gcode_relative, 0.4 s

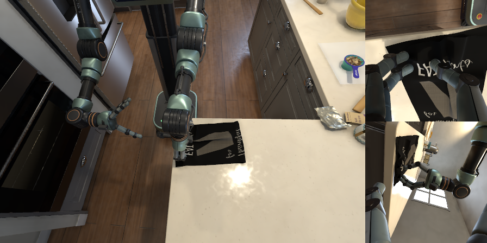R 575 -12 1030, 3 100 -8, -33 9 94, 126, tips 0 -78 144, 12 104 128, -12 103 128. L 644 175 947, -1 0 -100, -99 16 1, 30, tips 0 15 145, 12 -36 146, -12 -29 147. Camera 859 242 1586, -47 -11 -88, -6 99 -9

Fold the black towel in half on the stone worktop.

T2 G91 G1 X0.6 Y-0.7 Z9.7 A0.0 B0.0 C0.0 S30.4
